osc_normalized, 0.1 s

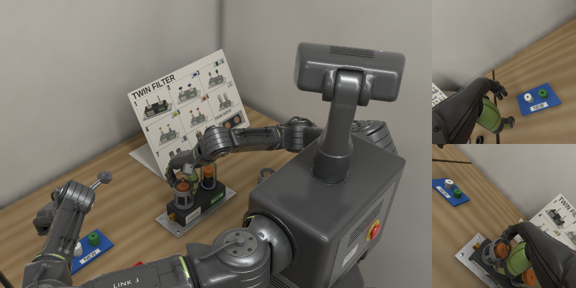R 462 -32 943, 0 0 -100, 99 16 0, 48, tips 15 15 124, 24 78 125, 7 78 125, -10 40 58, -21 40 53. L 528 305 970, 0 0 -100, -99 -17 0, 47, tips 15 -16 124, 24 -78 125, 6 -77 125, -10 -40 66, -22 -39 60. Base. Camera -261 610 1862, 53 -57 -62, -73 -69 1

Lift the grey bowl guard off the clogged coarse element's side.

[-0.002, 0.001, 0.022, 0.000, 0.000, 0.000, 0.31, 0.000, 0.000, 0.000, 0.000, 0.000, 0.000, 0.000, 0.000, 0.000, 0.001, 0.005, -0.006, 0.000, 0.000, 0.000, 0.000, 0.000, 0.000, 0.000, 0.000, 0.000, 0.02, 0.000, 0.000, 0.000, 0.000, 0.000, 0.000, 0.000, 0.000, 0.000, 0.000, 0.000, 0.000, 0.000, 0.000, 0.000, 0.000, 0.000, 0.000]
